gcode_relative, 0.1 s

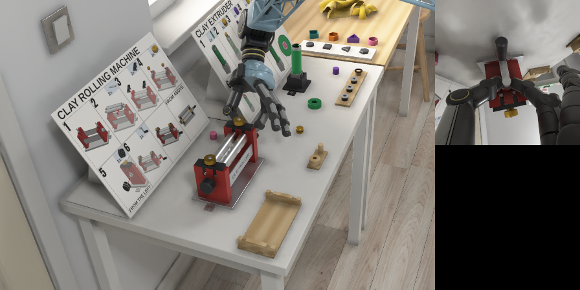R 726 -297 74, 15 74 -66, -89 39 24, 9, tips 0 -19 175, 30 95 176, 0 13 176, -30 95 176. Base. Camera 707 914 917, 7 -80 -59, -100 -1 -9

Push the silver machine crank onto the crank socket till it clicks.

G91 G1 X-0.2 Y-1.1 Z0.0 A0.0 B0.0 C0.0 S0.0
